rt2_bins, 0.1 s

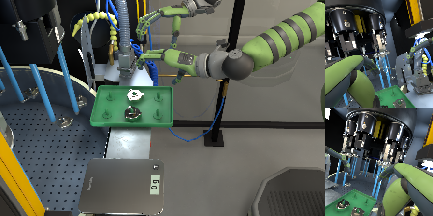R 764 -238 178, 44 46 -77, 83 12 55, 99, tips 15 -16 143, 23 98 144, 6 98 144. L 750 -83 177, 50 -39 -77, -84 0 -54, 99, tips 15 16 143, 23 -98 144, 6 -98 144. Camera 726 642 752, 1 -71 -71, -100 -2 0

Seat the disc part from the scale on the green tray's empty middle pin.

1 128 128 128 128 128 128 41 128 128 128 128 128 128 128 128 128 128 128 128 128 128 128 40 128 128 128 128 128 128 128 128 128
